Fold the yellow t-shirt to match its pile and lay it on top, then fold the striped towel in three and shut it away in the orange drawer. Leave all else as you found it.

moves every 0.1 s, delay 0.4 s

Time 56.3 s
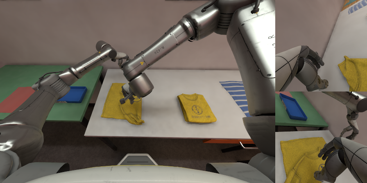C550 R486615331501600500445500584042t514521634i525580636m507580635r489581631e563508326 L475615411508599508422511438042t514479634i525420635m507420635r489419631e403578319 E500550

R494506498500483500500e493496499 L499506488498512502500
R494507498500482501500 L499507488499512502500
R494508498500482501500r500499500 L501508488499512503500t500499500i500501500
R495509498499482500500 L501509488498512503500
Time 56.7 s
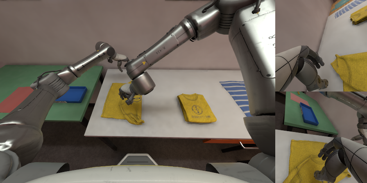C550 R483618330500600500425500566041t514522634i525580636m507579635r489580631e564507326 L474618406505600505412507454041t514478634i525421635m507420635r489420631e402576319 E500550

R495509498500482500500t500501500i500499500 L501508488498513502500m500501500r500501500
R494510498500482501500m500499500 L500509488498513502500
R495511498500482500500i500499500r500499500 L501510488499513502500t500499500i500501500m500501500r500501500
R495513499500483500500t500501500m500499500 L501513489499514501500t500495499r500501500
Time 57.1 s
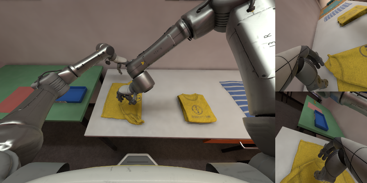C550 R481621330500600500412500548041t514522634i525579636m507579635r489580631e561506326 L474621402503600503405504468041t514478634i525421635m507421635r489420631e403576320 E500550

R495517498500483500500t500501500i500499500m500499500r500499500 L501517488499514500500t500499500m500501500r500501500
R496521498500482500500t500501500m500499500 L501521489500514500500t500497499
R496523498500482500500t500501500i500499500m500499500r500499500 L502523490500514501500t500501500i500501500m500501500r500501500
R496522498500484500500t500501500m500499500 L502522490500513501500t500497500
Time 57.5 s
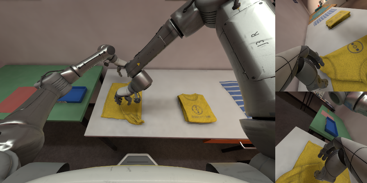C550 R478626330500600500402500519039t514523634i525578636m507579635r489579631e551504325 L474626397500600500401500489039t514477634i525422635m507422635r489421631e405576321 E500550

R497520498500487500500 L502519491500512500500t500501500
R499515498500490500500 L501514492500509500500t500497500i499501500m500501500
R499510499500493500500 L502510494500506500500t500502500i500500501
R500505499500496501500
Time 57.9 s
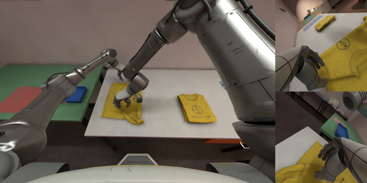C550 R476634329500600500400500496037t514524634i525577636m507578635r489578631e540508325 L474634393500600500400500507035t515474634i525423635m507422635r489422631e409580321 E500550

L501501498
R501499499
Li500500499
hold
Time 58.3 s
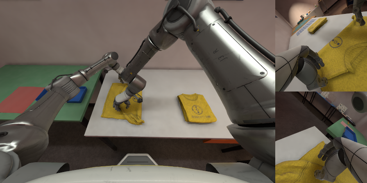C550 R475641329500600499402500480036t514524634i525577636m506577635r489578631e534513325 L474642390501600500402501521034t515474634i525423636m507423635r489422631e412582321 E500550

R500501499 L501500499
R500503499 L501502499
R499505499 L501505498
R499507499 L500508498m500499500
R498509499 L500509498
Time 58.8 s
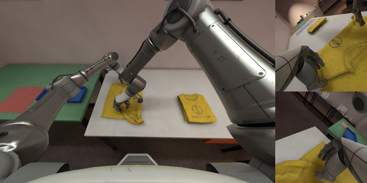C550 R475642329500600499402499479036t514524634i525577636m506577635r489578631e534514326 L474642390500600500402500521036t514475634i525423635m507424635r489422631e413582321 E500550

R498511498m500501500r500501500 L500510499t500501500i500499500r500499500e507500502
R498510498 L500509499
R498509499501500500500 L500508499
R499506499 L500506498
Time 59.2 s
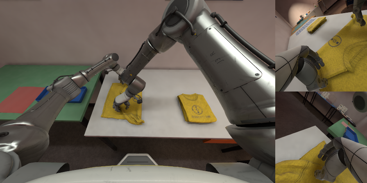C550 R474644329500600499402499480036t514524634i525577636m506577635r489578631e534517326 L474644390500600500402500521036t514475634i525423635m507423635r489422631e413583321 E500550

R500504499 L500504498
hold
R501500499
hold
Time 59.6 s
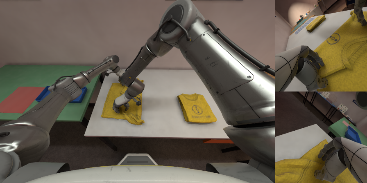C550 R473648329500600499402500480037t514524634i525577636m507578635r489578631e532521327 L474649390501600500402501521037t514476634i525422635m507423635r489422631e414584321 E500550

hold
hold
hold
hold
hold
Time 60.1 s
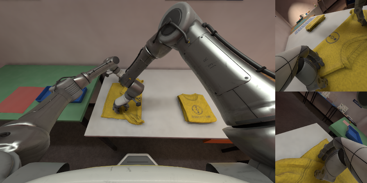C550 R473650329500600500402500480037t514524634i525577636m507578635r489578631e532522327 L474650390500600500402500521037t514476634i525422635m507423635r489421631e415585321 E500550

Rt501504500i500497500m500496500r500497500 Lt500497500i500502500m500503500r500504500
Rt500506499i500497499m500499500r500493500 Li500501500m500501500r500506500
Rt502519495i499489497m500495498 Lt501484497i499508499m500504499
Rt500501500i500499500m500498500r500499500 Lt500499500i500501500m500502500r500501500
Rt500507499i500496500m500497500r500498500 Lt500497500i500502500r500501500
Rt498491502i501504501m500500501r500502500 Lt501486496i499508498m500506499r500503500
R502499499t500498501i500500501m500499500r500497500 Lt500501501i500501501m500502501
Rt499496501i500502501m500501500r500497500 Lt500502501i500502501m500503500
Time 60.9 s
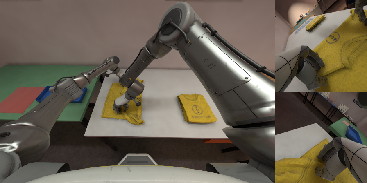C550 R473650329500600500402500480020t516536632i524570634m506574634r489572631e532522327 L474650390500600500402500521025t516468633i525427635m507425635r489427631e415585321 E500550

R501499499t501509498i499495499m500497499r500495500 Lt499500501i500500501r500503500
Rt500500501i500498500m500499500r500499500 Lt502481494i499511497m500506498r500504500
Rt500501500m500500501 Lt503472489i498515495m499509497r500504500
Rt501512496i500493498m500497499r500498500 Lt499508502i501498501m500499501r500498500
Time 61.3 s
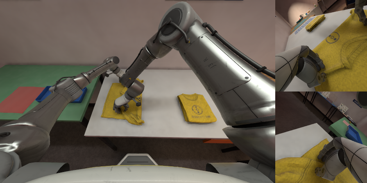C550 R473650329500600500402500480025t515531634i525572635m506573635r489572631e533522327 L474650390500600500402500521017t516463633i524430635m507429635r489430631e415585321 E500550

Rt500500501i500499500m500499500r500498500 Lt497515505m500499502r500501500
Rt500500501i500497500m500496500r500497500 Lt498507503i501498501m500498501r500503500
Rm500497501 Lt501483494i499510497m500506498r500505500
Rm500496500 Lt504467485i498519493m500510496r500504500
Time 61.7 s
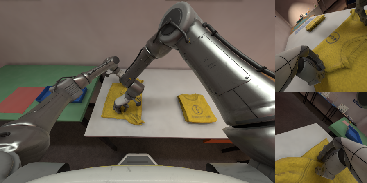C550 R473650329500600500402500480021t516533634i524570635m506572635r489570631e533522327 L474650390500600500402500521000t519452629i524437633m506436633r489434631e415585321 E500550

Rt501510497i500496499m500498499r500497500 Lt499506502i500498501m500499501r500498500
Rt501516496i499493498m500497499r500496500 Lt498505502i500498501m500497501r500499500
Rt502524491i499488496m500495498 Lt500492497i499506498m500500501r500503500
Rt503530484i498483492m500491496 Lt503473487i498516494m500508497
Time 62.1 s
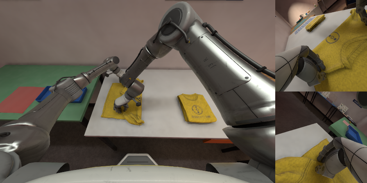C550 R473650329500600500402500480015t516536634i524566635m506568635r489566631e532522327 L474650390500600500402500521000t518454631i524438633m506436634r489436631e415585321 E500550

Rt503528484i498483492m499491496r500498500 Lt504467482i497519492m500511496
Rt502525486i497482492 Lt503471483i497519492r500502500
Rt502523487m500496499r500498500 Lt503471483i497520491m499507497r500502500
Rt502523486i495479491m500496499r500497500 Lt503470483m499507497r500502500
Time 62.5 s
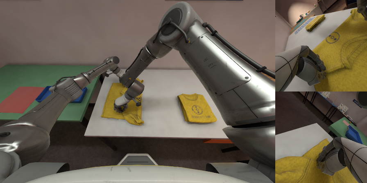C550 R473650329500600500402500480000t519551630i524560633m506563634r489563631e532522327 L474650390500600500402500521000t518453631i524439633m506437634r489437632e415585321 E500550

Rt502523486m500496499 Lt503471483m499508497r500502500
Rt502523486i497476490 Lt503471483i492518492r500502500
Rt502523485i502474489r500499500 Lt503472483m500509496r500502500
Rt502523485r500499500 Lt503472483i493519491
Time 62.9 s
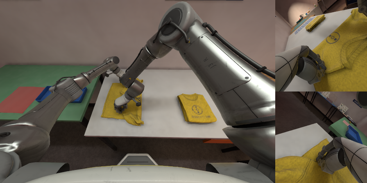C550 R473650329500600500402500480000t520556628i527562634m506557631r489561631e532522327 L474650390500600500402500521000t519450630i527440634m507442633r489440632e415585321 E500550

Rt502524485i499474488m500498499r500498500 Lt502477486i499524489m500505498r500501500
Rt502524486m500498500 Lt502477486r500501500
Rt502523486m500498500 Lt502479487i491521490r500502500
Rt497486506i498498500m501508505r500498500 Lt502478486i493524489m500502499
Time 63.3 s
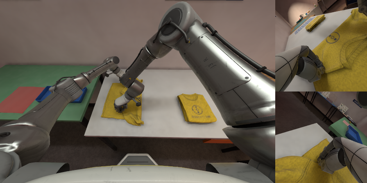C550 R473650329500600500402500480000t520557628i524563636m506554630r489559631e532522327 L474650390500600500402500521000t520443628i521438635m506448631r489443632e415585321 E500550

Rt498489506i498494500m501504505r500495500 Lt502478486
Rt498491506m501502504r500495500 Lt502478486
Rt499497503i499492499m500497501 Lt502478486r500501500
Rt500503501i500493499m500494500 Lt502478486i493526488m500502500
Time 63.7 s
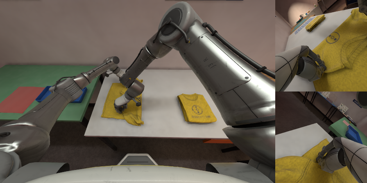C550 R473650329500600500402500480000t520558629i527562635m506553631r489557631e533522327 L474650390500600500402500521000t521441628i527438635m506450630r489445632e415585321 E500550

Ri500493498m500494499 Lt502478486
Rt502516494i498490496m500495497 Lt502478485
R501498499t504534485i495482492m499491495 L501497498t502477485m500503499r500501500
R501495499t507547473i493475487m498487492 L501495498t502477485
